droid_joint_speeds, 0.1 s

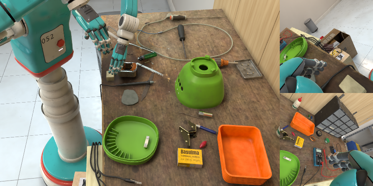R joints 130 29 -83 100 -93 96 -109, 364 -43 346, 0 0 -100, 100 0 0, 63, tips 10 -8 81, 14 69 82, 3 70 83, -8 70 80, -19 69 68. L joints 24 88 -50 135 94 -38 -20, 204 149 68, -28 -14 -95, -53 85 4, 63, tips 10 8 81, 14 -69 82, 3 -70 83, -8 -70 80, -19 -69 68. Torso joints 255. Camera 788 -404 728, -44 54 -71, 78 63 -1

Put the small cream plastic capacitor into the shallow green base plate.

[0.00, 0.00, 0.00, 0.00, 0.00, 0.00, 0.00, 0.00, 0.000, 0.000, 0.000, 0.000, 0.000, 0.000, 0.000, 0.000, 0.000, 0.000, 0.000, 0.000, 0.000, 0.000, 0.000, 0.00, 0.00, 0.00, 0.00, 0.00, 0.00, 0.00, 0.00, 0.000, 0.000, 0.000, 0.000, 0.000, 0.000, 0.000, 0.000, 0.000, 0.000, 0.000, 0.000, 0.000, 0.000, 0.000, 0.000]
